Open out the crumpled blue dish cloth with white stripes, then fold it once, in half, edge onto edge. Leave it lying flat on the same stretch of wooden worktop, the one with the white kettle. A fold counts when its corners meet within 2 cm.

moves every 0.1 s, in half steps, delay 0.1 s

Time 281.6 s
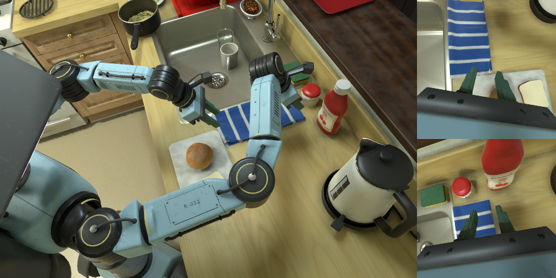C557 R549678390551585515528501404038e506645309 L487678379558582500500500400038e383643396

R496486498 L494486503
R498496498500500500505 L500496502500500500505
hold
R500500500500500500497 L500500500500500502497
hold
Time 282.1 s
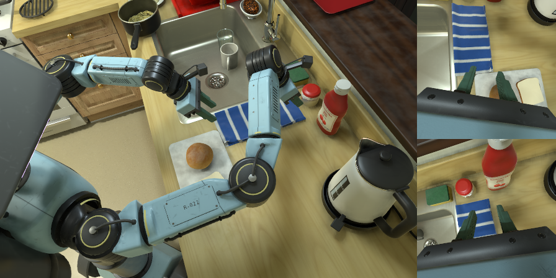C557 R548674389551585515528501404043e506643309 L486674380557582500500500400043e382640397

L500500500500500500500
hold
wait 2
R482508498498500504497 L491498507e489492509
R457518496497500510496 L477494514
R427528495493500517500 L462490526
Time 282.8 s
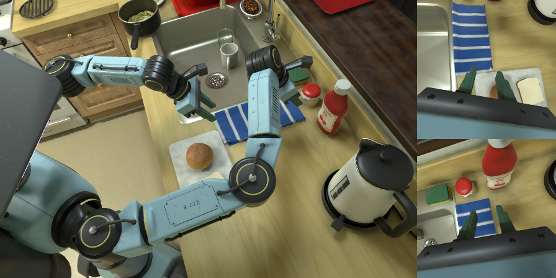C557 R546674389549586515528500404040e506644309 L485674381557582500500500400040e381640397

R403538491492500525496 L451488533
R393542490491500529500 L445490535
R392542488491498529496 L445490535
R390542488491498529500e498512504 L445490535
R390542488491500529496 L445492535
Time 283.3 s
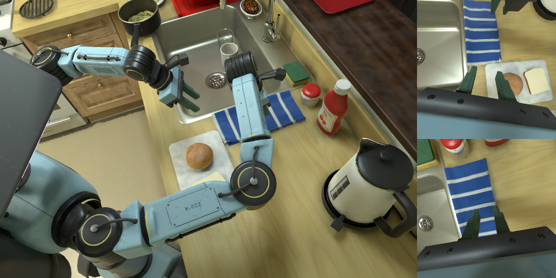C557 R518685386527596509529501404028e507648309 L470670390557582500501500400040e366639410

R397546489491500529500 L447492535
R407556488490498527496 L451492533
R433562490492498525500 L466492521e461494516
R459562492494500521496 L479494510
R479552488497500512500 L489496507
